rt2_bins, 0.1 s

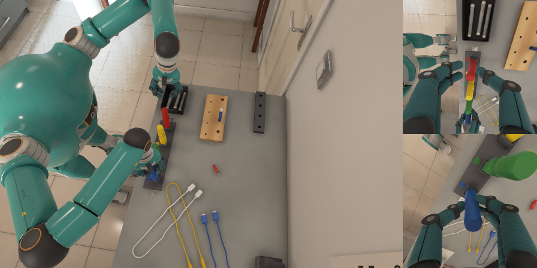R 436 -167 113, 0 0 -100, 79 61 0, 15, tips 0 -15 145, 12 17 146, -12 16 146. L 438 101 199, -12 0 -99, 99 1 -12, 24, tips 0 21 146, 12 -20 146, -12 -21 146. Base. Camera 639 -433 948, -6 46 -89, 99 15 2

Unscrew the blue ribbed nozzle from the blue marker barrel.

0 128 128 128 128 128 170 255 128 128 128 128 128 128 128 128 128 128 128 128 128 128 128 205 128 128 128 128 128 128 128 128 128 128 128 128
